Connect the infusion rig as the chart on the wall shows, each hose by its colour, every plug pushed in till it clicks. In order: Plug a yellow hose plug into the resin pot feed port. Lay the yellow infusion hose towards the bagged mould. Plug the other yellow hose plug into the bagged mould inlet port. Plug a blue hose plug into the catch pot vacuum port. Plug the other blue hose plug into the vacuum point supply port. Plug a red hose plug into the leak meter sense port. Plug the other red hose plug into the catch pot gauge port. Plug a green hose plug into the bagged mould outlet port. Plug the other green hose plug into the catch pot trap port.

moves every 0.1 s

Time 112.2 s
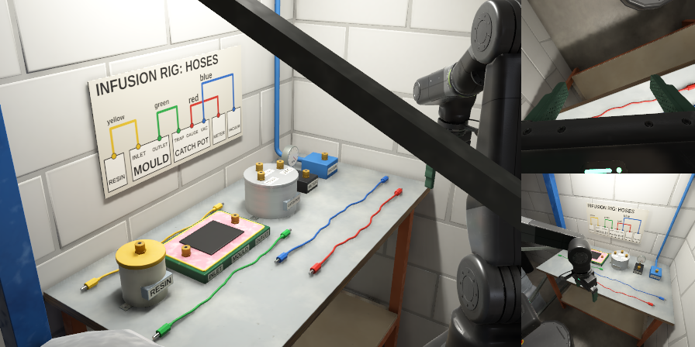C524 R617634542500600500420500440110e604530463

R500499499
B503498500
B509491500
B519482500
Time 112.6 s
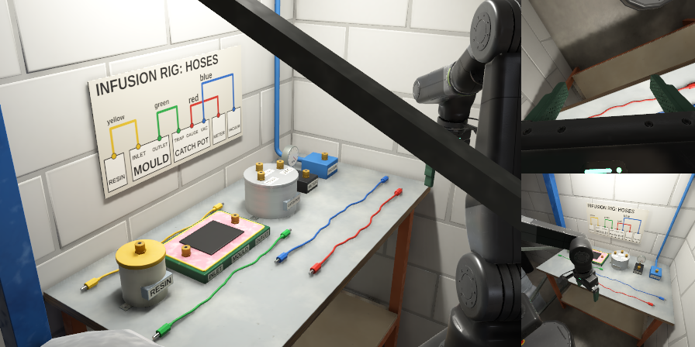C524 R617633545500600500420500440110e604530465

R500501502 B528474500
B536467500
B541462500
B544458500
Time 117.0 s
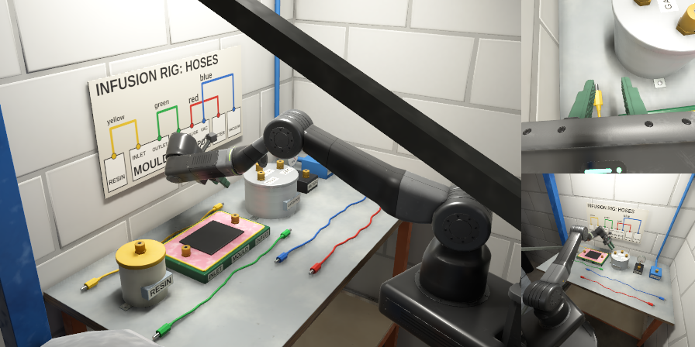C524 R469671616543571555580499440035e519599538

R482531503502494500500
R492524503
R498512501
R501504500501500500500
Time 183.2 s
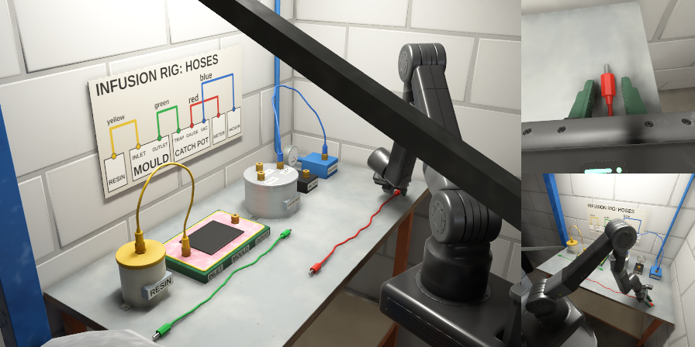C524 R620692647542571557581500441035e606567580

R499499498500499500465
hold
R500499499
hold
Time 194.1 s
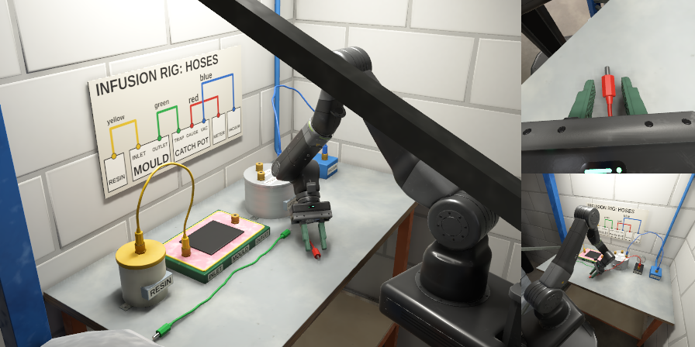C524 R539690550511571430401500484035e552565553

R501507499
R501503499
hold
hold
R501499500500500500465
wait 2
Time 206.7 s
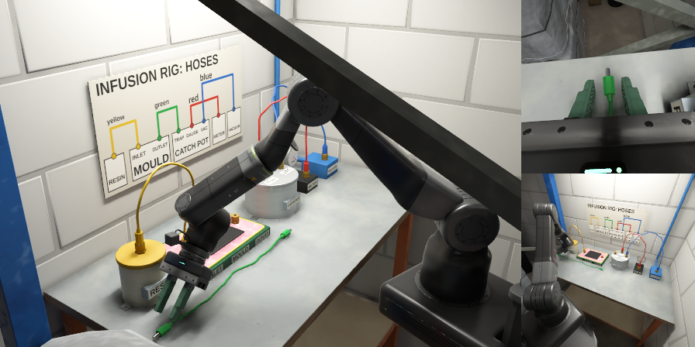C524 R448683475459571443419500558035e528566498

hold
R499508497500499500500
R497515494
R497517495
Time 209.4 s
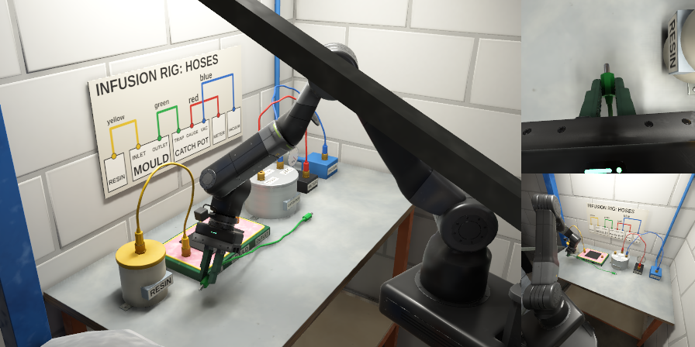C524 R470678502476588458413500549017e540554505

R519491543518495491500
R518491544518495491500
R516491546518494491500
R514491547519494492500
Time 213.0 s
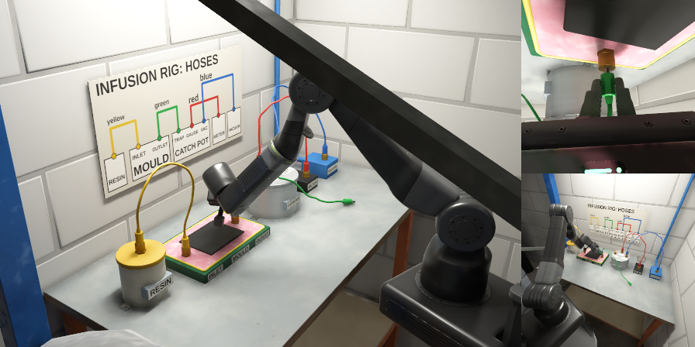C524 R482675585511571570401500515017e531566519

R501512500500500500500
R501512500
R501513500
R501509500
R501508500
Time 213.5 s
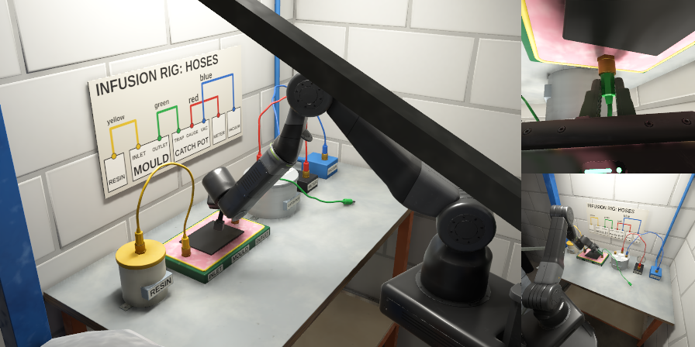C524 R482677585511570571401500515017e530568519

R501503500
R501497500
R501496500
hold
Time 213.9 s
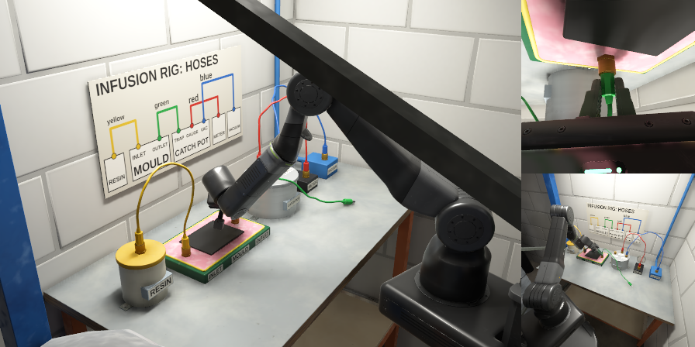C524 R482677585511571570401500515017e531567519

hold
R502498499
hold
hold
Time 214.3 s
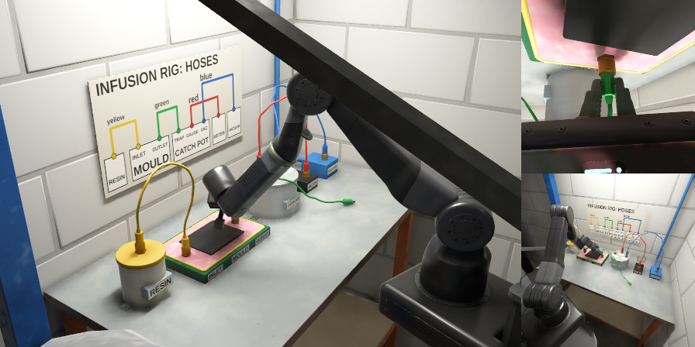C524 R482677585510571570401500515017e531567519

hold
R502498499500500500518
hold
hold
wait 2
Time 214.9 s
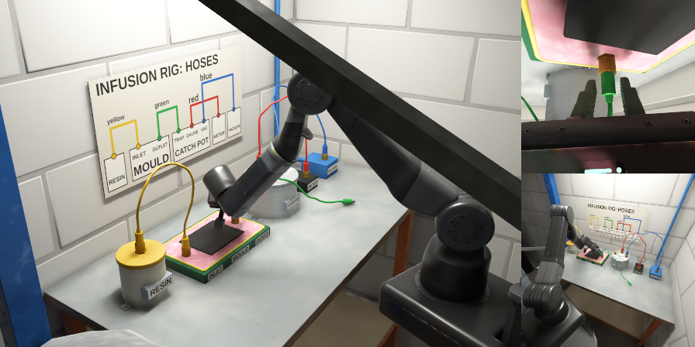C524 R482676585510571570401500515035e531567519

hold
R500499494
R498493480500499499500
R503489472497495499500
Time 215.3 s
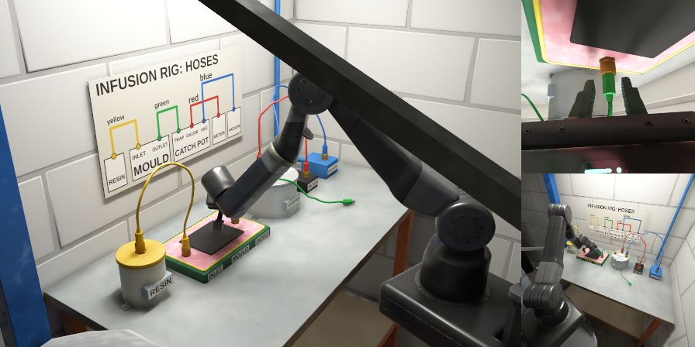C524 R481675579510571570401501513035e531566517

R518490477491486500500
R532494489486478500500
R539497498484475499500
R538500503485475498500
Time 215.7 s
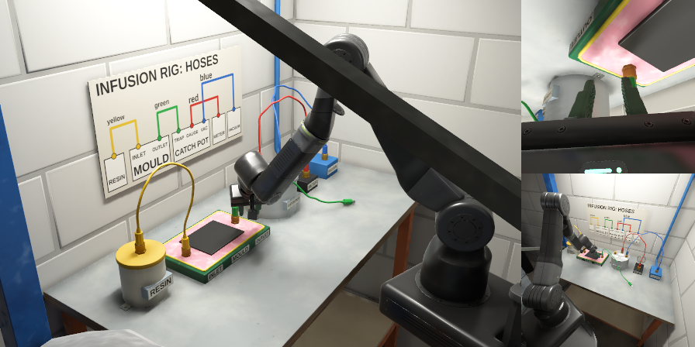C524 R494673575491583554402502481035e545552517

R535500505487478498500
R532500506489482497500
R528500507491486497500
R525501507493488496500
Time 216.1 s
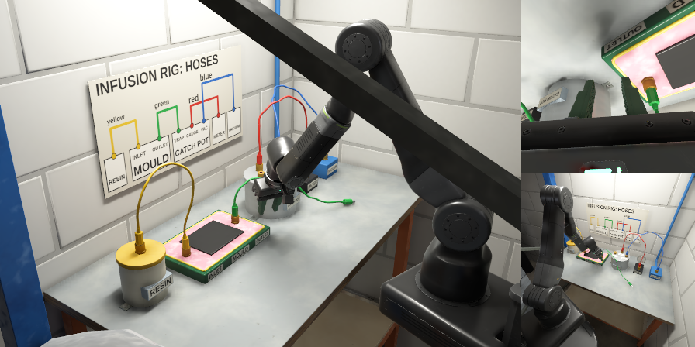C524 R507673578482591537410500457035e557545523

R523501507494488496500
R522500507494489496500
R522500507495489496500
R523501507495488496500
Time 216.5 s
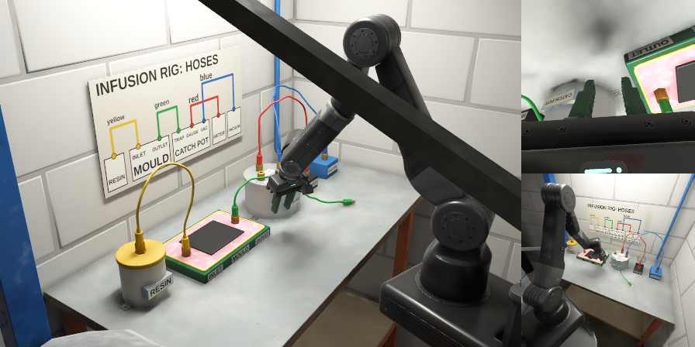C524 R516674581482595527419501442035e561543526

R525501509494487495500
R528501511493486494500
R532501513493484493500
R536501515493482491500
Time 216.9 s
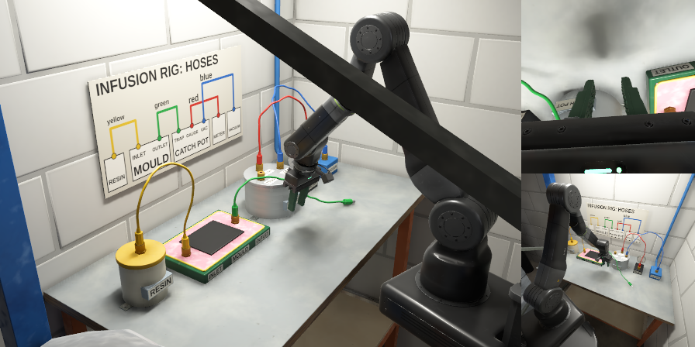C524 R529674586486598513434501425035e567543531

R539501519492480490500
R542502523492478488500
R543502525493476487500
R543502527494475486500
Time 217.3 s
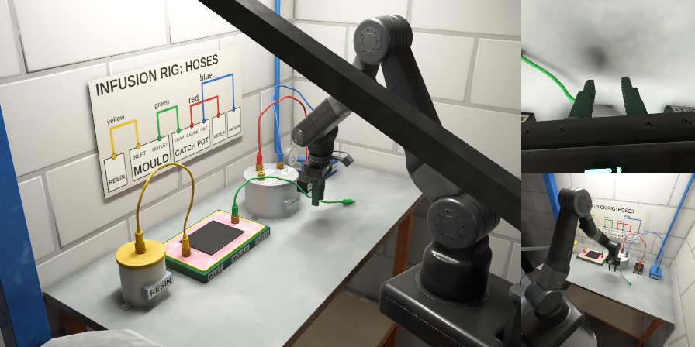C524 R547675597501600500462500407035e571545542

R541502529496474484500
R539503530497473483500
R535502531499472482500
R530502531501471482500
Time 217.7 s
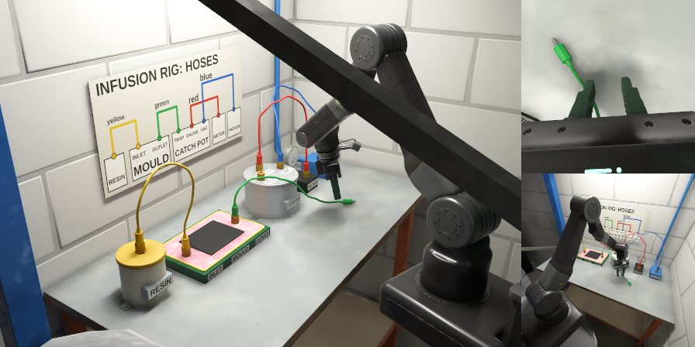C524 R563676610526597501502500400035e571551551

R525503530502471482500
R520504529504473483500
R514504527505476485500
R509507522505481489500
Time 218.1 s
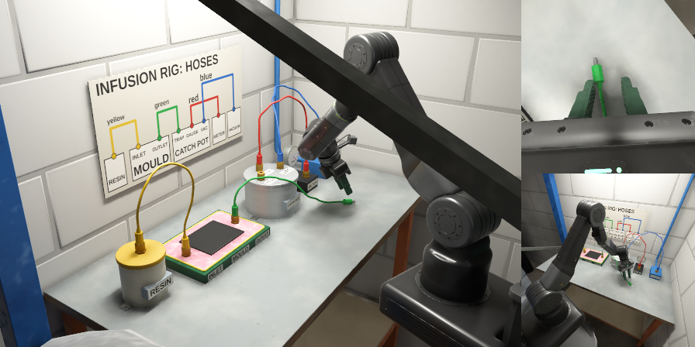C524 R571678622544588518539499408035e568556556

R505512517504488494500
R502513511503494497500
R500508505
hold
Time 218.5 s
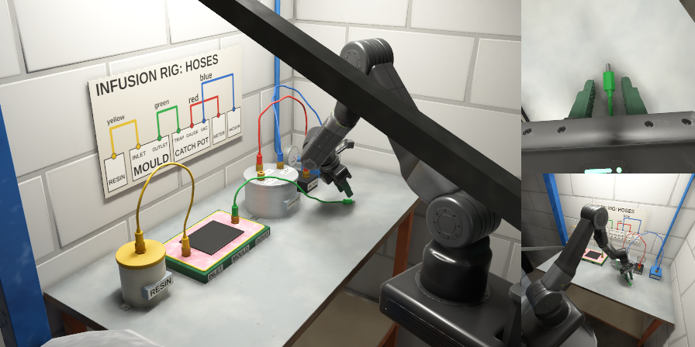C524 R571683626546585524546500411035e566561560

R500499499
hold
hold
hold
R500499499
R499499499
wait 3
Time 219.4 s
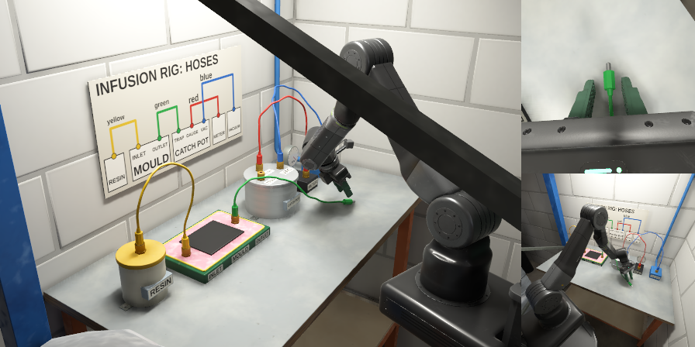C524 R571683626546585524546501411035e566561560

R504508500500500499500
R506517501
R506519502500501498500
R504515501
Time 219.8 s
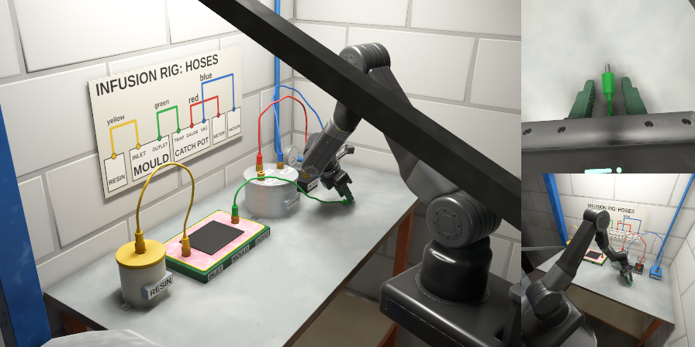C524 R573688627548585524546500411035e565565563

R502512500
R501507499
R501503499
hold
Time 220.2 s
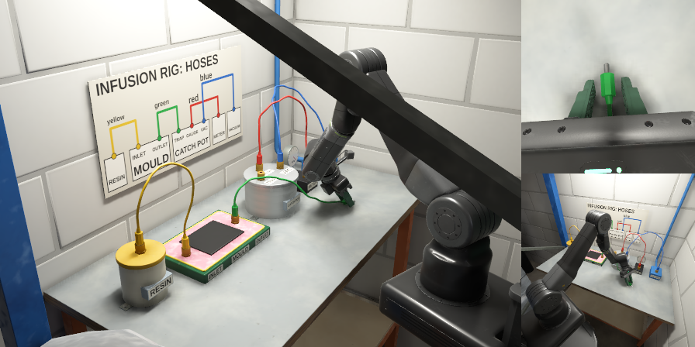C524 R573692627548584524545499411035e564567565

R500500499
R500499499501500500465
R500499499
hold
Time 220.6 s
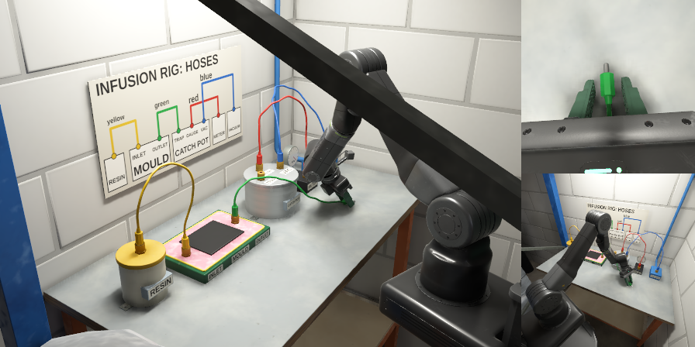C524 R573692627548584525545500411035e564567565

hold
hold
hold
hold
hold
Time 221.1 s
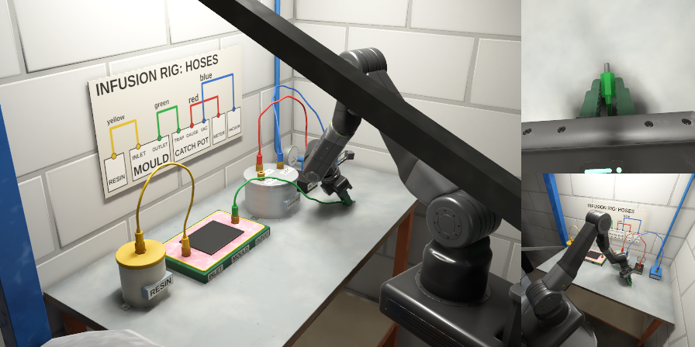C524 R573692627548584525545500411017e564567565

R499486499499500501500
R498472499498501503500
R492462497497504507500
R486459496495506511500
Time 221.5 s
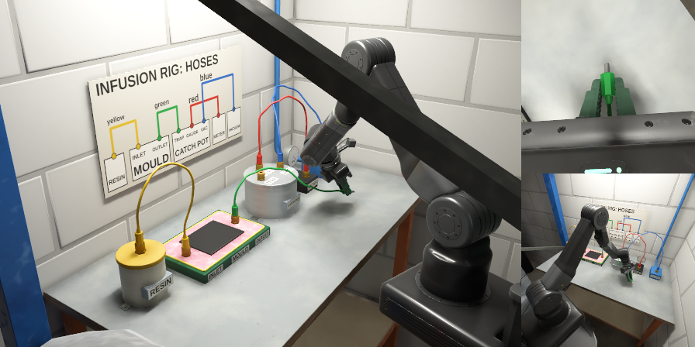C524 R571680627543588520542500409017e567560561

R480459495494507514500
R477461494493508516500
R474462494493508517500
R470463494494508517500
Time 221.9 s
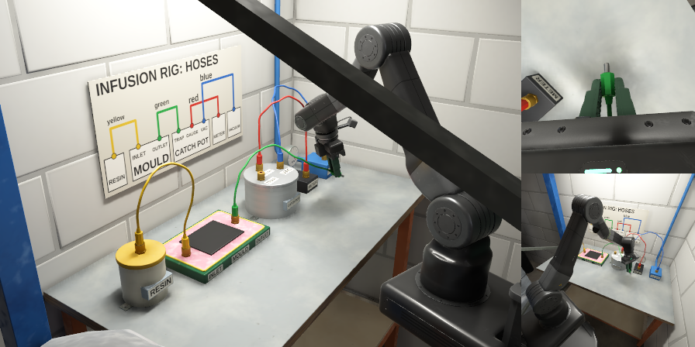C524 R560663624522597508531500405017e574551553

R467466493495508517500
R465468492495508517500
R463471492495508518500
R461474491496508518500
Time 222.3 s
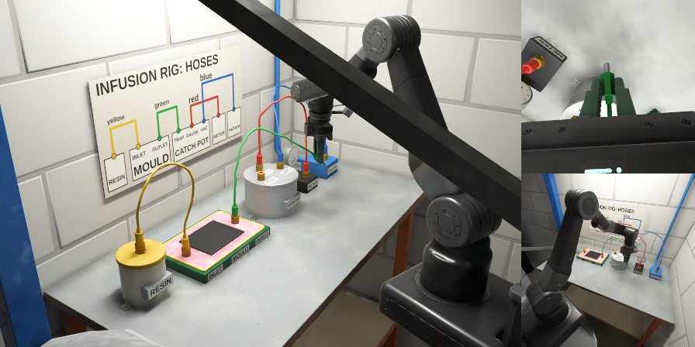C524 R544650621497600500520500402017e577546548

R459476491497508518500
R458479491497508518500
R458483491498509519500
R458486491499509520500
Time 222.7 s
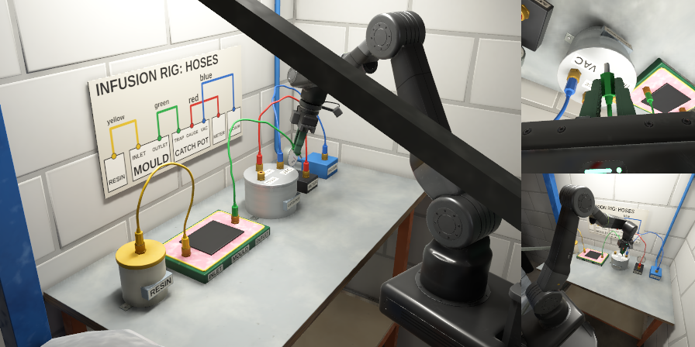C524 R526642618470595499507501400017e578543544

R460490491499509520500
R461493492499509521500
R463497492500509522500
R467502493501510521500
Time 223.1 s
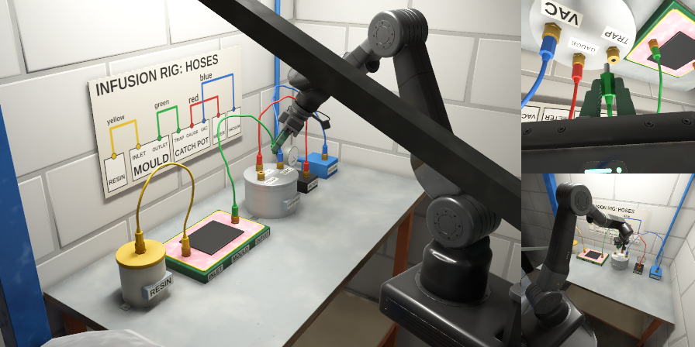C524 R509639614442581504494500400017e579542541

R473508494502509518500
R478513494502507514500
R487516496501504508500
R494516498
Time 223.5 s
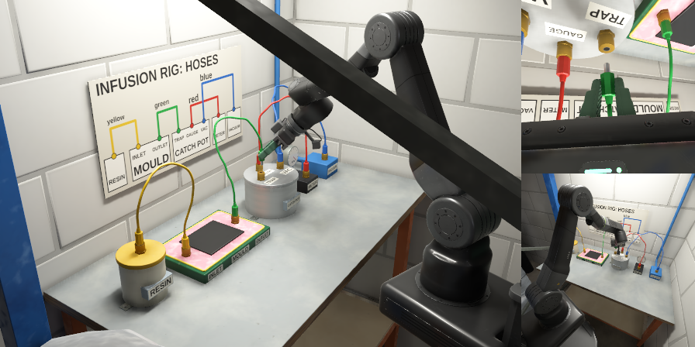C524 R501645613430570511485501401017e577543542

R499510499500500501500
R500504499
hold
hold
R501502499
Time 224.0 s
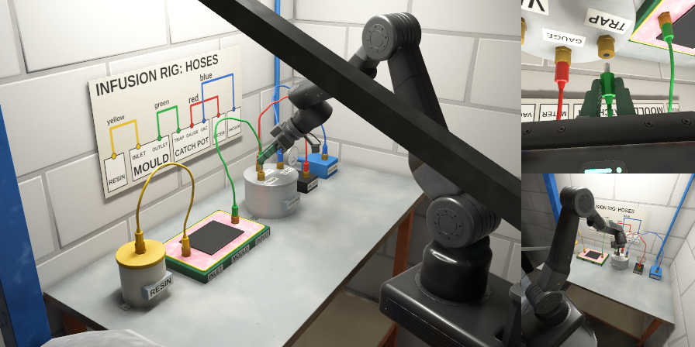C524 R500647613429570511485500401017e576544544

R501505499
R501506499
R501505499
R501505499
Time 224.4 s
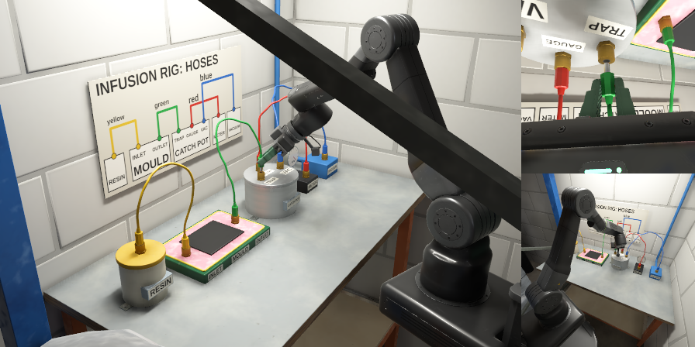C524 R500649613429570511485500401017e575545545

R500506499
R500508499
R501509499
R501511499
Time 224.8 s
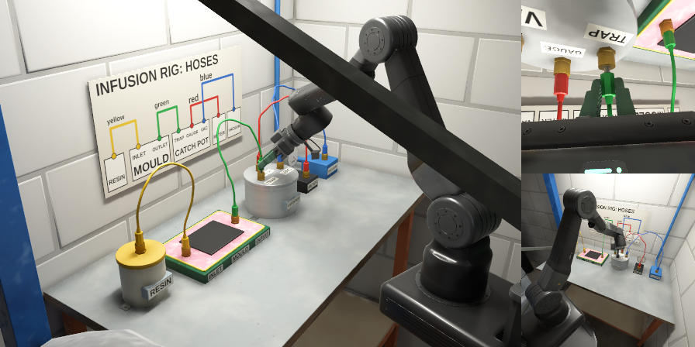C524 R500652612429570511485501401017e574546546

R501512499
R501512499
R501514499
hold
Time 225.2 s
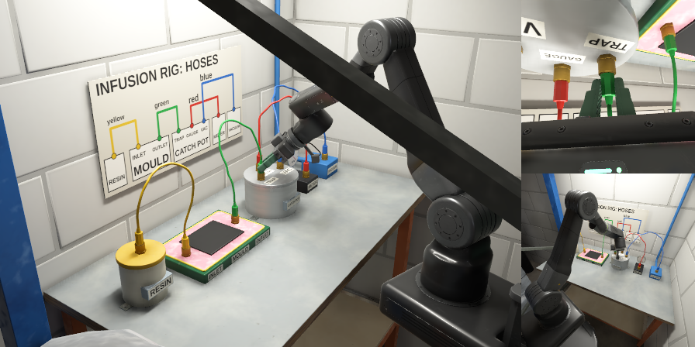C524 R500654612428569511485501401017e574547548

R501509499
R501503499
R501498499
R501496499
